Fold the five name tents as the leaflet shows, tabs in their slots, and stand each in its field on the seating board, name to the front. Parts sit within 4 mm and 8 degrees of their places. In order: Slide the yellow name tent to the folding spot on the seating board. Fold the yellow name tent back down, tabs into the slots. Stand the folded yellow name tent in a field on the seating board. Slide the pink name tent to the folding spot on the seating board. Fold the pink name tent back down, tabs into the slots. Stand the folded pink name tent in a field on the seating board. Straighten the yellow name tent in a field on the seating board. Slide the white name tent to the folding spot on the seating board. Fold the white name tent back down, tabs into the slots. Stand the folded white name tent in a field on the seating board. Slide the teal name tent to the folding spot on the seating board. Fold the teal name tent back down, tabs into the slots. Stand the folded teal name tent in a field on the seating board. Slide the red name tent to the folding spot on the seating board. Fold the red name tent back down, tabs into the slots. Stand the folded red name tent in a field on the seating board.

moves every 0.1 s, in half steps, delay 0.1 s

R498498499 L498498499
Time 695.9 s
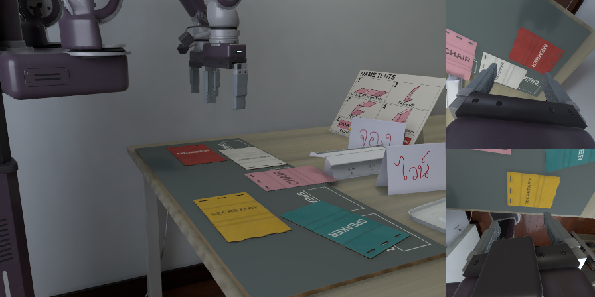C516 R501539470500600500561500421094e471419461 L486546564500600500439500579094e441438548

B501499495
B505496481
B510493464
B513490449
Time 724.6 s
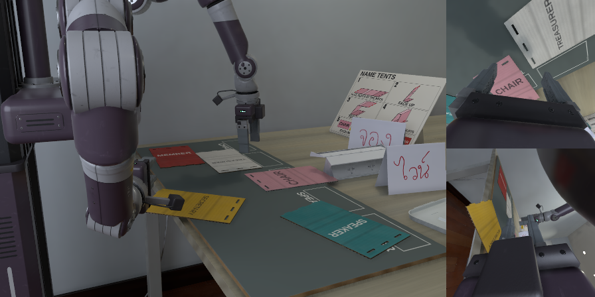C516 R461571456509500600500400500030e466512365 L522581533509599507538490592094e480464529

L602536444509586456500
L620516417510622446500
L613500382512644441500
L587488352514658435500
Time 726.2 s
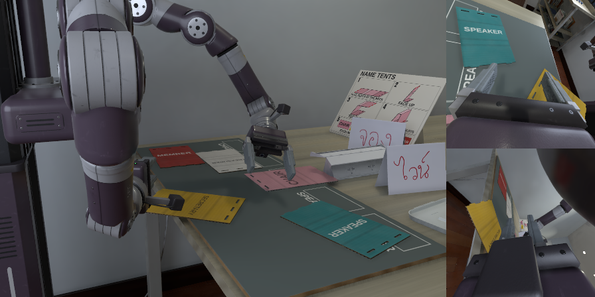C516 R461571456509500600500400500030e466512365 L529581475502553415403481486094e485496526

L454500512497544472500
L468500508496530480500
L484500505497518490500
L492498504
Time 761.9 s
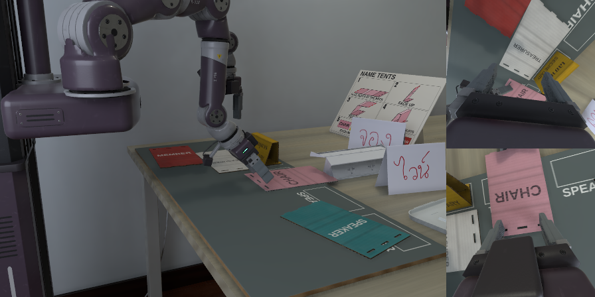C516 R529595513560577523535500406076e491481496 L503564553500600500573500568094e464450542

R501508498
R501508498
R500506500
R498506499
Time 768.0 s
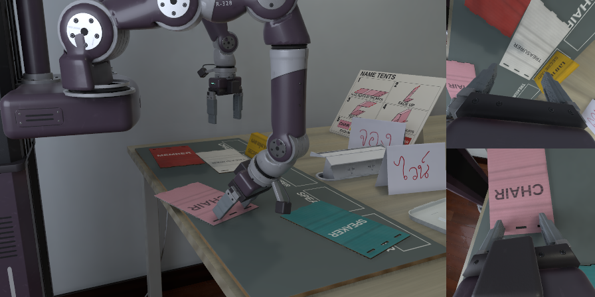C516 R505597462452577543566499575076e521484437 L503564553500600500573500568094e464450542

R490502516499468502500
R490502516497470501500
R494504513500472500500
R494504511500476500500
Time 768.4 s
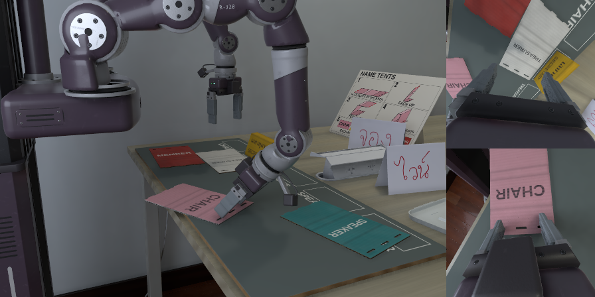C516 R504597464444577531548500588076e521485445 L503565553500600500573500568094e464450542

R495502509498482499500
R495502507497488501500
hold
hold
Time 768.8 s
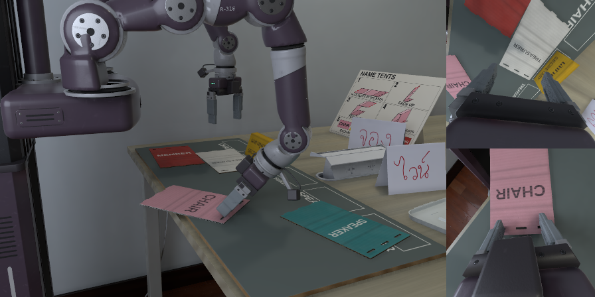C516 R504597466440577523535500594076e520486450 L503565553500600500573500568094e464450542

hold
R495490502
R497476503
R497458501501500498500
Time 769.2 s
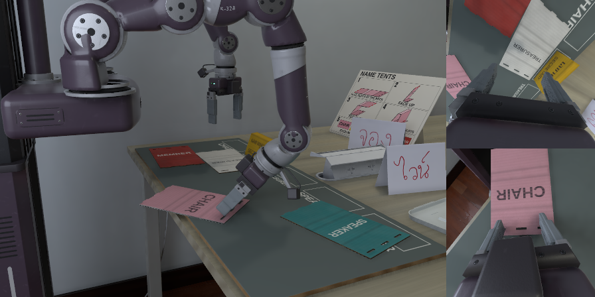C516 R504595466440577522535500594076e520484450 L503565553500600500573500568094e464450542

R494446498506500496460
R487450494514504490460
R479460488522508486460
R475470487525510483489
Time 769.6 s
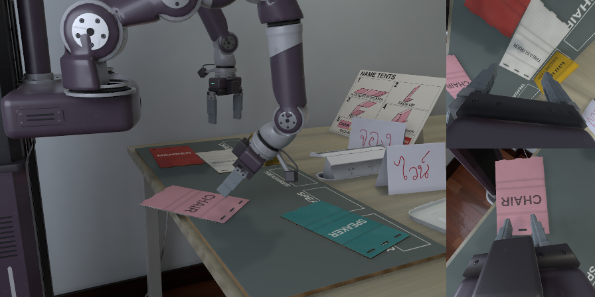C516 R502586465445578529537491593033e518475448 L503565553500600500573500568094e464450542

R475476487526510481500
R473480486526510479500
R471482486526510479500
R473482486526510481500
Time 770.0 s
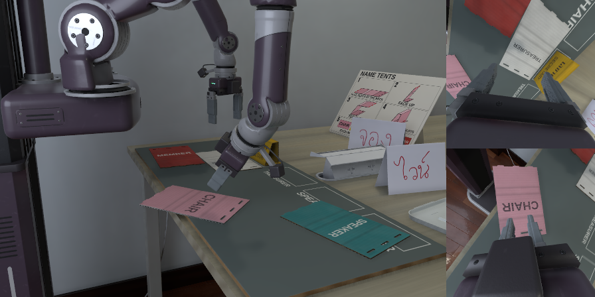C516 R496581462459578548541469586030e515467436 L503565553500600500573500568094e464450542

R474482485526508481500
R474480485526508479500
R472478484526510479500
R474478485526510481500
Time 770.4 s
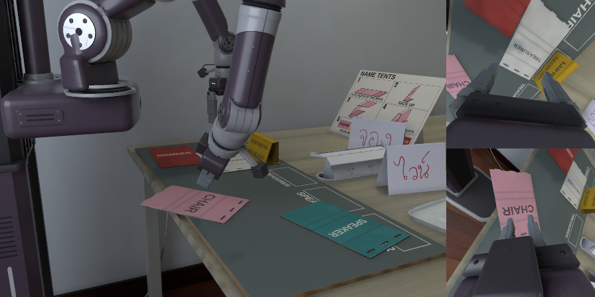C516 R491577459474572565540447575030e511467422 L503565553500600500573500568094e464450542

R475480485524510481500
R472486490526510481500
R470490496526508479500
R465496503526508479500
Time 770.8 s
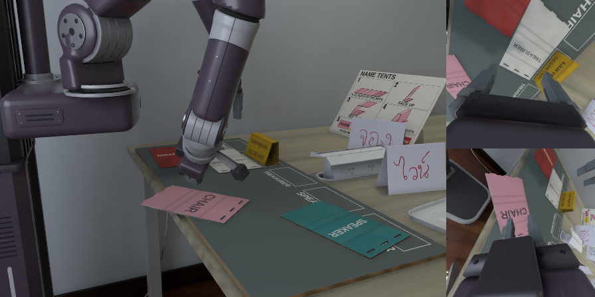C516 R486574456490561579537429560030e505470405 L503564553500600500573500568094e464450542

R463502508526510481500
R462504512526510481500
R462504512524510481500
R459504513524510481500e443584421 Le498500499
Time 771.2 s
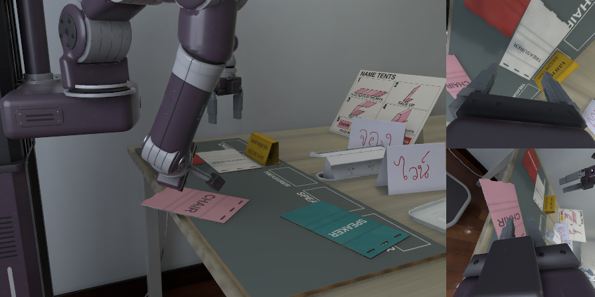C516 R477574458506543590527413540030e493487385 L503564553500600500573500568094e464450542

R457504515526510481500
R459504513526510479500
R463502510524508479500
R459502509524508481500
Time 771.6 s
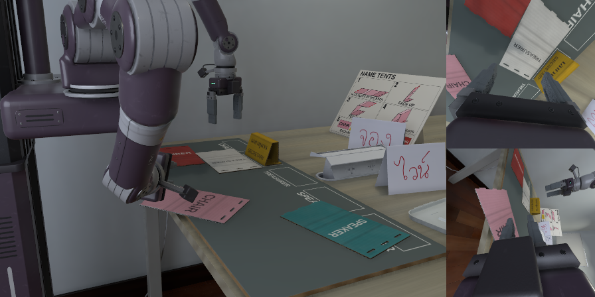C516 R470575460517526595517404523030e480501372 L503564553500600500573500568094e464451542

R459502509523508483500
R463502508520506484500
R470502507517504487500
R479502505513502492500
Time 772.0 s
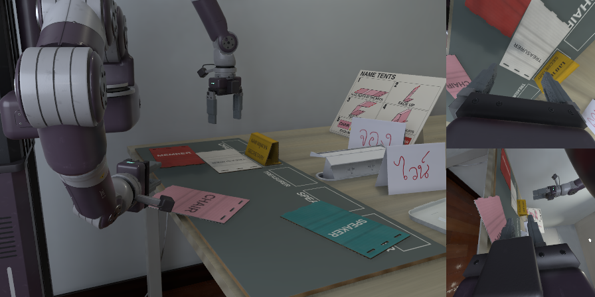C516 R462575462527505596503400504030e450518365 L502564553500600500573500568094e464451542

R484500505508502494500
R490500503503500497500
R496500501
hold
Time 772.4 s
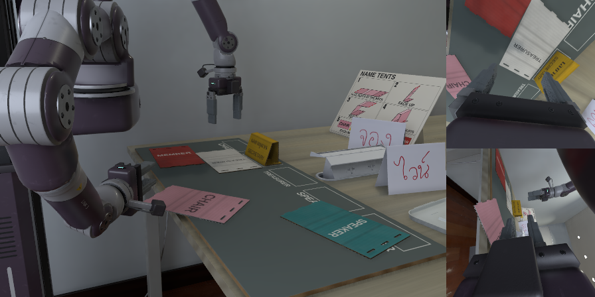C516 R460576463528500596500400500030e444521365 L502564553500600500573500568094e464451542

hold
hold
hold
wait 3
L501500503500502500500
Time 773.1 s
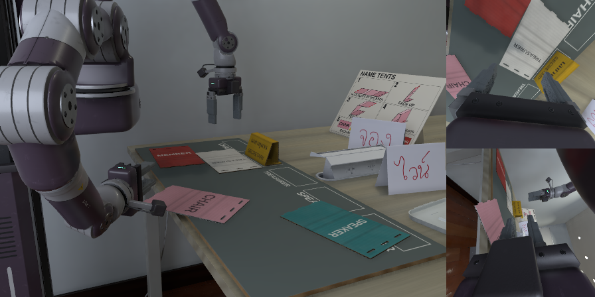C516 R460576463528500596500400500030e445521365 L503564553500600500573500568094e464451542

L510504508503510497500
L528514516510526491500
L551524524516544484500
L574530525522564478500
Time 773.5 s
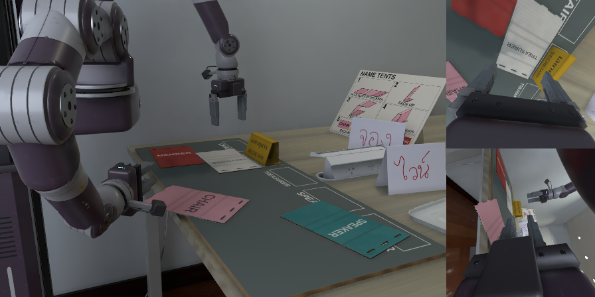C516 R460576463528500596500400500030e445521365 L507567555505600505582494557094e465452542

L598534517527582471500
L618538496531600466500
L628540466533618461500
L627540427531632458500
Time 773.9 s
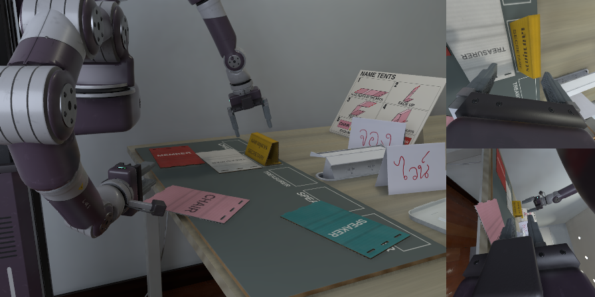C516 R460576463528500596500400500030e445521365 L529575556531594513595469493094e472461541

L611540386526642454500
L594530344522650448500
Re498500499 L579502307517656438500e523584476
Re499500502 L554472288512656428500e516580472
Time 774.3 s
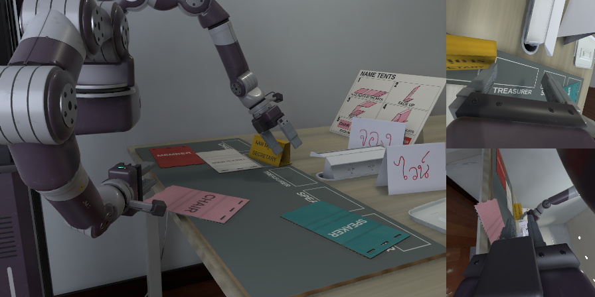C516 R460576463528500596500400500030e444521365 L554582523560575471510457410094e482481536

Re497500501 L507464289506654428500e515576469
Re498500499 L455472313501646435500e514574471
Re498500499 L413486347499638442500e510570472
Re500504500 L388500389497624453500e505566474
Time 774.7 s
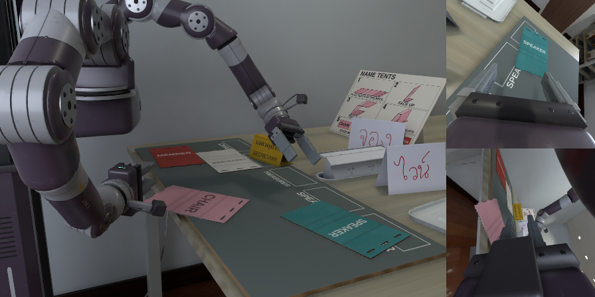C516 R460576463528500596500400500030e444521365 L551577487535555424420476445094e484492531

Re500504500 L382510430497608465500e502560475
Re499500502 L394514463496590475500e501550479
Re499500502 L410514484497572484500e501542484
Re499500502 L434510496497552490500e500532487
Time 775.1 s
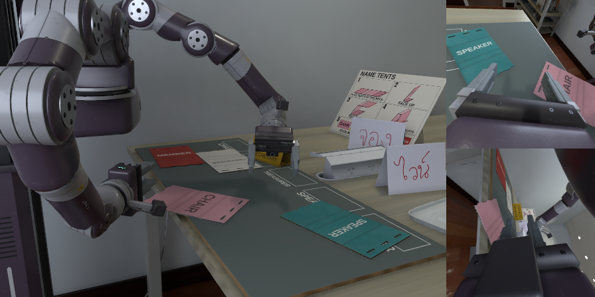C516 R460576463528500596500400500030e444521365 L529579473487551415401499515094e485503525

L460506501498530495500e499520491
L482502502499514497500
hold
L497498501
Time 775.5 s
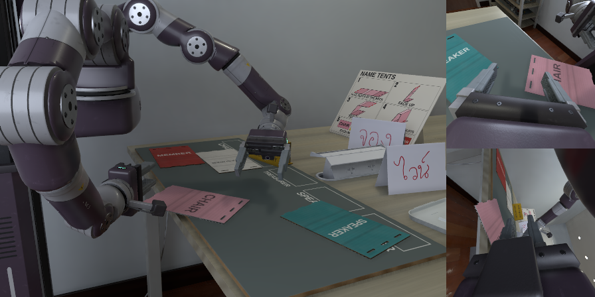C516 R460576463528500596500400500030e445521365 L522581473472552419406503534094e484508524

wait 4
L497498503
hold
hold
hold
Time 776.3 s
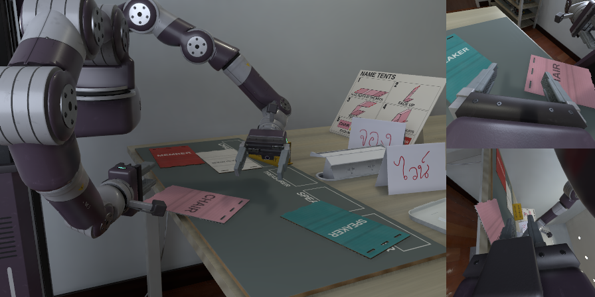C516 R460576463528500596500400500030e445521365 L521581474472551419406503534094e484508524

R499508504 L499504502
R499516504 L499512502
R499526502 L497520501
R498536499 L497526501
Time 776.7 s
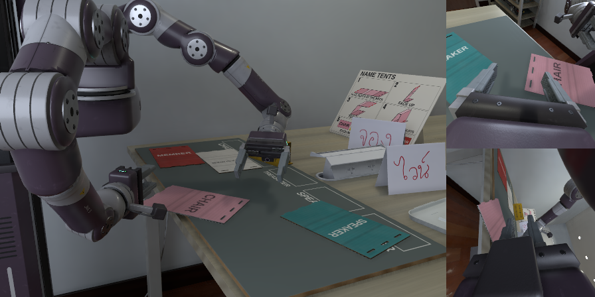C516 R460579463528500596500400500030e445524366 L521583474472551419406503534094e485510524

R497546501 L497534501500498500500
R497552503500498500500 L496538501
R497554503 L496534501
R497554503 L497528501
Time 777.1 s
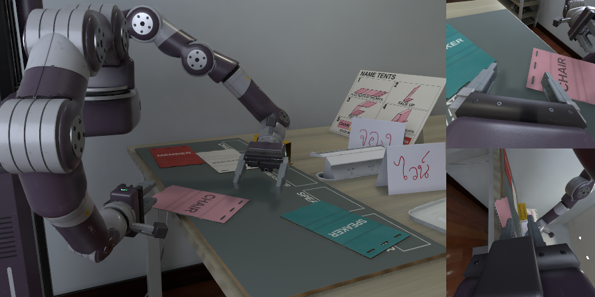C516 R460588463527499596500400499030e445531368 L521590474472551419406502534094e484516524

R502550513 L499522502
R506542525498500499488 L497516501
R507524534 L499510502
R507508536 L499506502
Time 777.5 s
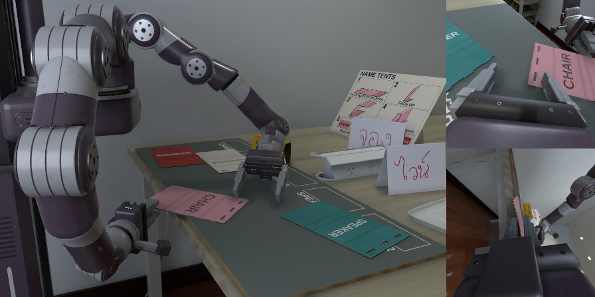C516 R461599468526499596500400499018e449542374 L521595474472551419406503534094e484522524

R505500529 L499504502
R504500520 L499502502
R502498511 L499502502
hold
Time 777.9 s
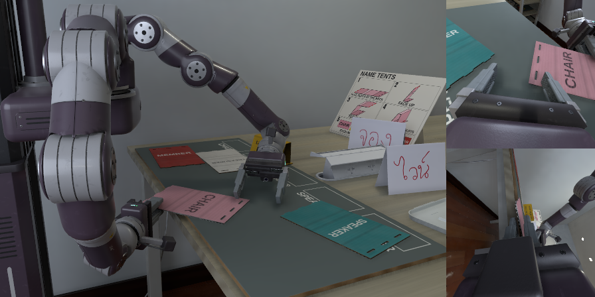C516 R462599472526500596500400500018e453544376 L521596474473551419406503533094e484523524

L497502501
hold
L498502499
hold
R497500501500500500491
R500502500
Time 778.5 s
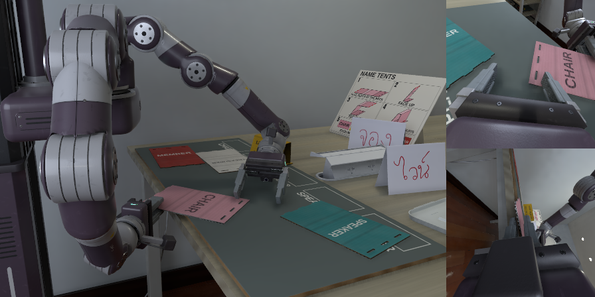C516 R462599472527500596500400500018e453544376 L521596474472551419406502533094e484524524

R503502499
hold
hold
R497500501500500500493
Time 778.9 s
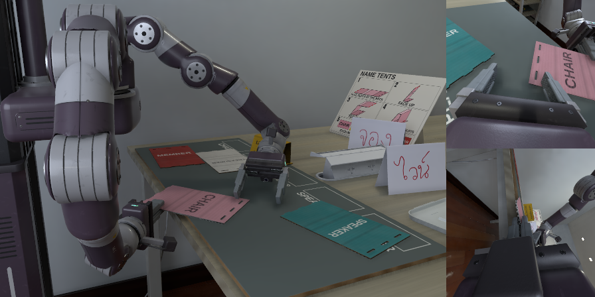C516 R463599472527500596500400500007e454544376 L521596474472551419406502533094e484524524

hold
hold
hold
R499498502501500504500
R499496502503500510500
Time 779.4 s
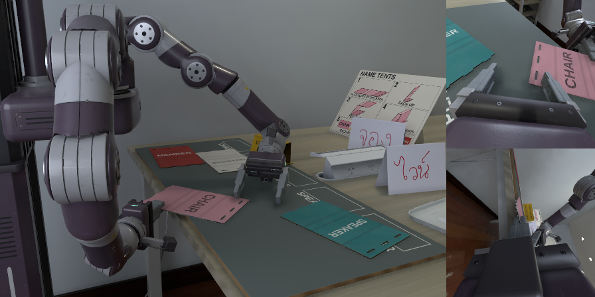C516 R463599472527500596500400500002e454544376 L521596474472551419406502533094e484524524

R497492501507500515500
R498486499511500518500
R498482499513500524500
R500480500514500528500
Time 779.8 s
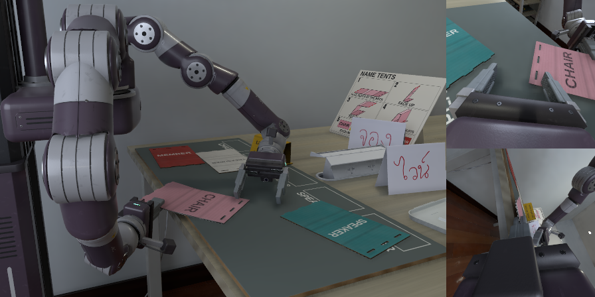C516 R463597472527497596512401494002e454544376 L521596474472551419406502533094e484524524

R502480501515500531500
R502478501515500531500
R504480499515500531500
R507480498517500531500
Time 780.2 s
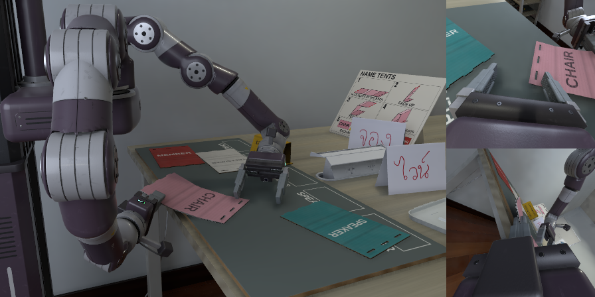C516 R463593472528493596534407483002e454543375 L521596474472551419406502533094e484524524

R508480496517500531500
R508480496515500531500
R507482498515500531500
R507484498515502531500
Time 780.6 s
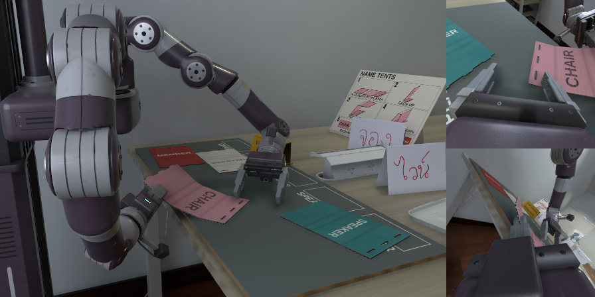C516 R465589471530489595554420474002e455542375 L521596474472551419406502533094e484524524

R509482499515502531500
R510482497515500531500
R512480496517500531500
R512478496517500531500
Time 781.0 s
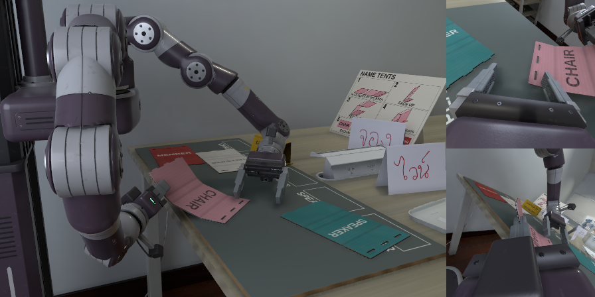C516 R467586470533485593570438465002e456541374 L521596474472551419406502533094e484524524

R513476494515500531500
R515478493515500531500
R517478493515502531500
R520478492517502531500
